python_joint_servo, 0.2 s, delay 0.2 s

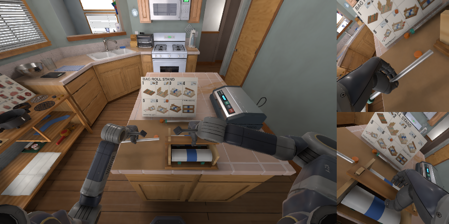R joints 43 80 -88 120 45 -87 74, 453 -117 1063, 2 0 -100, 100 2 2, 52, tips 15 13 124, 21 80 125, 4 80 125, -13 81 122, -27 83 110. L joints 38 24 -47 109 11 -88 15, 498 191 982, 0 0 -100, -100 0 0, 10, tips 15 -32 124, 21 -58 125, 4 -57 125, -12 -56 122, -27 -55 109. Torso joints 664. Base. Head 0 41. Camera 118 0 1533, 75 0 -66, 0 -100 0
right.servo_j([0.757, 1.391, -1.533, 2.096, 0.793, -1.510, 1.291])
right.gripper.move(0.052)
right.move_thumb(0.015, 0.013, 0.124)
right.move_index(0.021, 0.080, 0.125)
right.move_middle(0.004, 0.080, 0.125)
right.move_ring(-0.013, 0.081, 0.122)
right.move_little(-0.027, 0.083, 0.110)
left.servo_j([0.662, 0.426, -0.817, 1.900, 0.185, -1.544, 0.266])
left.gripper.move(0.010)
left.move_thumb(0.015, -0.032, 0.124)
left.move_index(0.021, -0.058, 0.125)
left.move_middle(0.004, -0.057, 0.125)
left.move_ring(-0.012, -0.056, 0.122)
left.move_little(-0.027, -0.055, 0.109)
torso.move(0.664)
base.move(0.000, 0.000, 0.000)
head.move(0.001, 0.721)

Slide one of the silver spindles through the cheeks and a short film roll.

right.servo_j([0.926, 1.469, -1.376, 2.131, 0.979, -1.514, 1.130])
right.move_thumb(0.015, 0.014, 0.124)
left.servo_j([0.660, 0.428, -0.817, 1.903, 0.185, -1.548, 0.269])
left.gripper.move(0.000)
left.move_thumb(0.015, -0.051, 0.118)
left.move_index(0.020, -0.048, 0.121)
left.move_middle(0.005, -0.049, 0.121)
left.move_ring(-0.012, -0.054, 0.121)
head.move(0.001, 0.720)
